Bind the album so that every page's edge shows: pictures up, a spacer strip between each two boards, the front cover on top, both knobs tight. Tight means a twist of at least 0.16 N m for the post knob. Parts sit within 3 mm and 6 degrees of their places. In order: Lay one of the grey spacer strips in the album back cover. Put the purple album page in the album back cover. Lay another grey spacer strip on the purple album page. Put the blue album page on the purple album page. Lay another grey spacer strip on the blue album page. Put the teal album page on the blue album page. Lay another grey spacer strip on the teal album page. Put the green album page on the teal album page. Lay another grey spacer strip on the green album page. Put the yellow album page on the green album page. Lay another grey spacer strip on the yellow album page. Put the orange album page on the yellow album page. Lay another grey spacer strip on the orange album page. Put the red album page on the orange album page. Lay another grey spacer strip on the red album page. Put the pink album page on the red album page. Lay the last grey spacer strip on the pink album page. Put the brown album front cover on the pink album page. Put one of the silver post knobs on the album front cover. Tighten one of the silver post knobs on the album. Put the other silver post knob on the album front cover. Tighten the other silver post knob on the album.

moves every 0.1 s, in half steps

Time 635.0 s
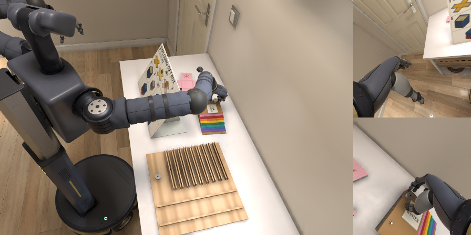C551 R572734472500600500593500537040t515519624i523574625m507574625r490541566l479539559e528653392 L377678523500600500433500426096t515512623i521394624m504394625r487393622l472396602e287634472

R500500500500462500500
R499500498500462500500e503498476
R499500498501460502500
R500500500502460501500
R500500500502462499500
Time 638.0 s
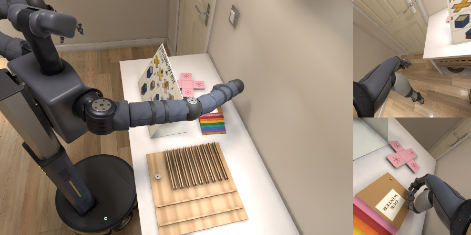C551 R572734472500600500468500595029t515525624i523569625m506567625r490540566l479539560e525672399 L377678523500600500433500426096t515512623i521394624m504394625r487393622l472396602e287635472

Rt500503500i500496500m500495500
Rt500503500i500496500m500495500
Rt500504500i500496500m501500500
Rt500504500i500496500m500501500
Rt500504500i500496500
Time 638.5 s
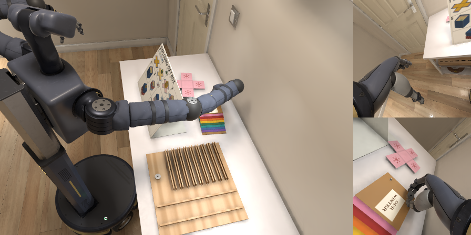C551 R571734472500600500468500595021t515529624i524564625m506566625r490540566l479539560e525672399 L377678523500600500433500426096t515512623i521394624m504394625r487393622l472396602e287635472

Rt500503499i500499499m500497499
R500500500500504500500t501508497i499496498m500494498r500500497l500501498
R500502500500516500500t501515495i499493498m500491497l501500497
R499502498500530500500t501513496m500493497r500500497l501500497
R499504498500538500500t501512497i499495499m500494498r500500497l501500497e511484447
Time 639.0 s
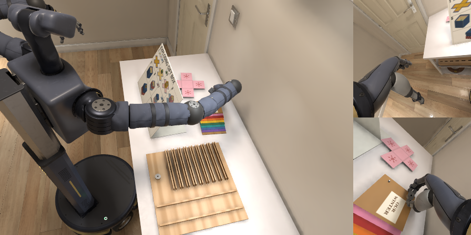C551 R571734472500600500483500598018t515531623i524563625m507564625r490540563l479539557e527671394 L377678523500600500433500426096t515512623i521394624m504394625r487393622l472396602e287635472

R499506498500540500500t502512497m499493498r500500497
R500506500500540500500t502514496i499494498m499492497r500500497l500500498
R500504500500536500500t503516495i499492498m499491497r500500497l500500498
R500504500500522500500t503517495l500500498
Rr500501497l500501498
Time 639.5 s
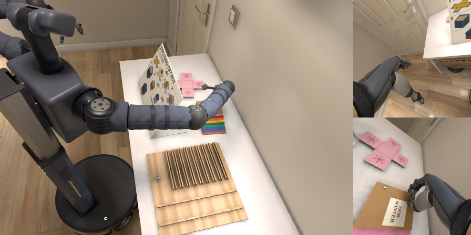C551 R571735472500600500511500599017t515531624i524562625m506563625r490540559l479539553e528667385 L377678523500600500433500426096t515512623i521394624m504394625r487393622l472396602e287634472

R499504498500502500500
hold
Ri498492497r499501499l500501499
R500504500498502501500
R500506500498514501500
